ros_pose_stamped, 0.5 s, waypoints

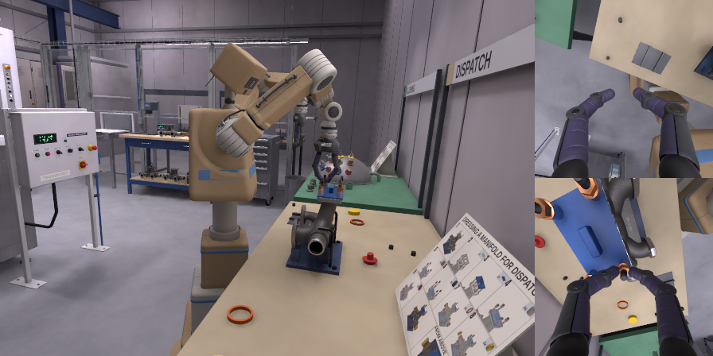R 356 -143 278, -1 -1 -100, -68 73 0, 11, tips 0 -14 146, 0 14 146. L 376 320 352, 0 0 -100, 0 -100 0, 26, tips 0 22 146, 0 -21 147. Base. Camera -31 -1230 523, 16 96 -22, 99 -15 4
right_pose: {position: {x: 0.3565, y: -0.1434, z: 0.2780}, orientation: {x: 0.366, y: -0.931, z: 0.002, w: 0.004}}
right_gripper: {position: 0.0114}
right_thumb: {thumb_x: 0.0000, thumb_y: -0.0144, thumb_z: 0.1457}
right_index: {index_x: 0.0000, index_y: 0.0136, index_z: 0.1460}
left_pose: {position: {x: 0.3755, y: 0.3202, z: 0.3524}, orientation: {x: -1.000, y: -0.001, z: 0.001, w: 0.001}}
left_gripper: {position: 0.0261}
left_thumb: {thumb_x: 0.0000, thumb_y: 0.0218, thumb_z: 0.1460}
left_index: {index_x: 0.0000, index_y: -0.0210, index_z: 0.1467}
base: {forward: 0.0000, left: 0.0000, turn_left: 0.000}

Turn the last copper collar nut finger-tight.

right_pose: {position: {x: 0.3564, y: -0.1424, z: 0.2789}, orientation: {x: 0.363, y: -0.932, z: 0.002, w: 0.005}}
right_gripper: {position: 0.0231}
right_thumb: {thumb_x: 0.0000, thumb_y: -0.0210, thumb_z: 0.1461}
right_index: {index_x: 0.0000, index_y: 0.0206, index_z: 0.1464}
left_pose: {position: {x: 0.3753, y: 0.3206, z: 0.3524}, orientation: {x: -1.000, y: -0.001, z: 0.001, w: 0.002}}
left_gripper: {position: 0.0264}
left_thumb: {thumb_x: 0.0000, thumb_y: 0.0216, thumb_z: 0.1461}
left_index: {index_x: 0.0000, index_y: -0.0207, index_z: 0.1467}
